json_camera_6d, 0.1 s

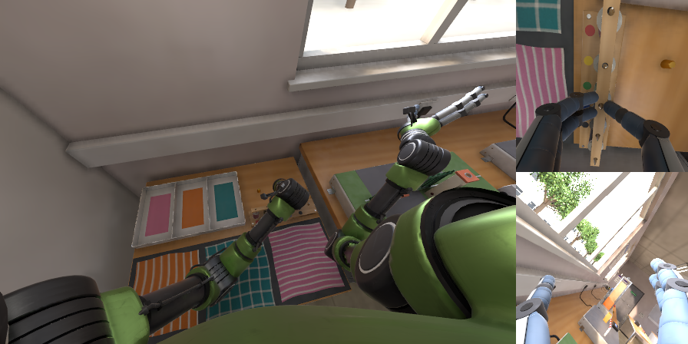R 550 -206 513, 69 -72 6, 22 13 -97, 126, tips 0 -75 146, 12 74 147, -12 74 147. L 92 139 749, 0 57 82, -22 -80 56, 6, tips 0 11 142, 12 -13 145, -12 -13 145. Base. Head -10 55. Camera 791, 0 -57 -82
{"right": {"position": [0.550, -0.206, 0.513], "rotation": [-0.688, -0.684, -0.242, 0.215, 0.127, -0.968], "gripper": 0.126, "thumb": [0.000, -0.075, 0.146], "index": [0.012, 0.074, 0.147], "middle": [-0.012, 0.074, 0.147]}, "left": {"position": [0.092, 0.139, 0.749], "rotation": [-0.975, 0.182, -0.125, -0.221, -0.799, 0.559], "gripper": 0.006, "thumb": [0.000, 0.011, 0.142], "index": [0.012, -0.013, 0.145], "middle": [-0.012, -0.013, 0.145]}, "base": [0.000, 0.000, 0.000], "head": [-0.174, 0.961]}

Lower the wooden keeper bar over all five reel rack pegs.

{"right": {"position": [0.550, -0.206, 0.513], "rotation": [-0.688, -0.684, -0.243, 0.215, 0.127, -0.968], "gripper": 0.126, "thumb": [0.000, -0.075, 0.146], "index": [0.012, 0.074, 0.147], "middle": [-0.012, 0.074, 0.147]}, "left": {"position": [0.091, 0.140, 0.751], "rotation": [-0.975, 0.181, -0.126, -0.221, -0.798, 0.560], "gripper": 0.000, "thumb": [0.000, 0.006, 0.141], "index": [0.012, -0.007, 0.143], "middle": [-0.012, -0.007, 0.143]}, "base": [0.000, 0.000, 0.000], "head": [-0.174, 0.961]}
